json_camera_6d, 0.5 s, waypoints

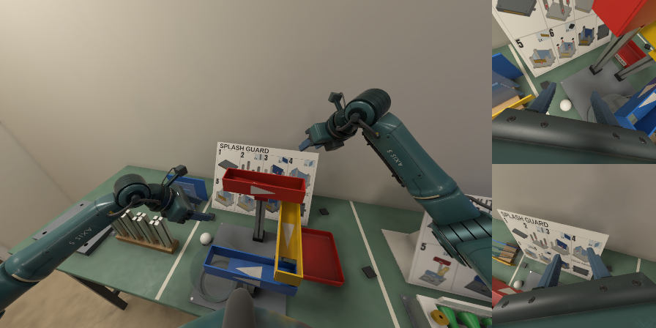R 208 -58 530, -18 26 95, 96 -16 22, 48. L -139 142 519, 55 40 73, 55 48 -68, 66. Base. Camera 605, 0 -81 -58
{"right": {"position": [0.208, -0.058, 0.530], "rotation": [-0.210, -0.952, 0.224, 0.962, -0.160, 0.222], "gripper": 0.048}, "left": {"position": [-0.139, 0.142, 0.519], "rotation": [0.626, -0.779, -0.045, 0.554, 0.484, -0.677], "gripper": 0.066}, "base": [0.000, 0.000, 0.000]}

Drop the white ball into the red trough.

{"right": {"position": [0.208, -0.058, 0.530], "rotation": [-0.210, -0.952, 0.224, 0.962, -0.160, 0.222], "gripper": 0.048}, "left": {"position": [-0.155, 0.253, 0.589], "rotation": [0.530, -0.842, 0.100, 0.731, 0.394, -0.557], "gripper": 0.066}, "base": [0.000, 0.000, 0.000]}
